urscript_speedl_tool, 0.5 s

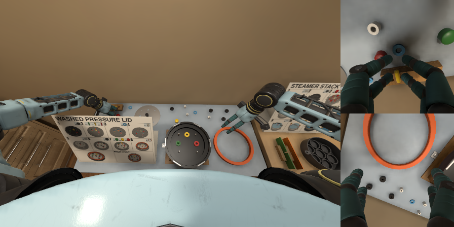R 335 525 244, 0 100 0, -88 0 -48, 112, tips 19 -66 131, 19 66 131, -19 66 131, -19 -66 131. L -381 642 377, 6 97 23, -97 0 25, 15, tips 19 15 131, 19 -16 131, -19 -15 131, -19 15 131. Base. Head 0 60. Camera 680, 0 87 49, 100 0 0

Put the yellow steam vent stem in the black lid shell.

speedl(in_tool([0.000, 0.000, 0.000, 0.00, 0.00, 0.00]), a=5) # right
rq_move(0) # right
set_thumb([0.000, 0.000, 0.000]) # right
set_index([0.000, 0.000, 0.000]) # right
set_middle([0.000, 0.000, 0.000]) # right
set_ring([0.000, 0.000, 0.000]) # right
speedl(in_tool([0.004, 0.000, 0.015, 0.00, 0.00, 0.00]), a=5) # left
rq_move(221) # left
set_thumb([0.000, 0.000, 0.000]) # left
set_index([0.000, 0.000, 0.000]) # left
set_middle([0.000, 0.000, 0.000]) # left
set_ring([0.000, 0.000, 0.000]) # left
set_base([0.000, 0.000, 0.000])
set_head([0.00, 0.00])
